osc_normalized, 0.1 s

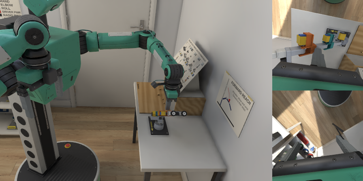R 399 -361 524, 1 -1 -100, 0 100 -1, 110. L 663 164 250, -1 0 -100, -43 90 0, 0. Base. Camera 822 -742 903, -30 79 -53, 92 39 6

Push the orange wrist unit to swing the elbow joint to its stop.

[0.000, 0.000, 0.000, 0.000, 0.000, 0.000, -1.00, 0.024, -0.047, -0.049, 0.000, 0.000, 0.000, 1.00, 0.000, 0.000, 0.000]
